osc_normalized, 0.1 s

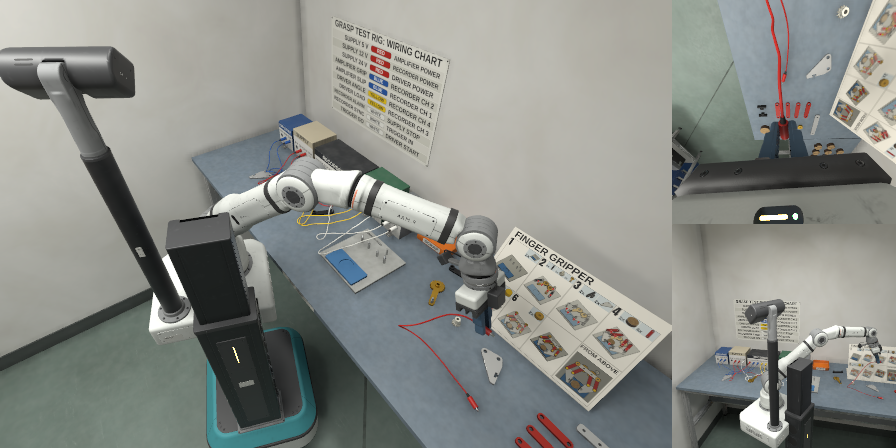R -438 -564 312, -31 -17 -93, 46 -89 0, 13. Base. Camera -780 -143 1015, 71 -19 -68, -25 -97 1

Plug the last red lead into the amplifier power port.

[0.041, -0.005, 0.170, -0.028, 0.038, 0.079, 1.00, 0.000, 0.000, 0.000]
